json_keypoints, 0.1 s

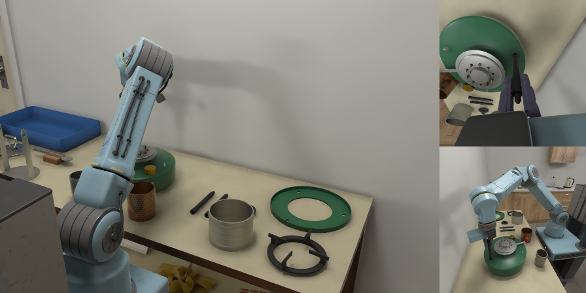R 574 274 171, 0 0 -100, 90 44 0, 12. Camera -472 -569 668, 81 41 -41, 46 -89 1
{"arm": {"points": [573.9, 273.7, 291.0, 559.6, 266.6, 170.9, 588.6, 280.8, 171.0]}}

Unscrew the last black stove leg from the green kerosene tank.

{"arm": {"points": [575.2, 271.5, 290.0, 569.1, 263.7, 169.9, 581.7, 279.6, 170.0]}}
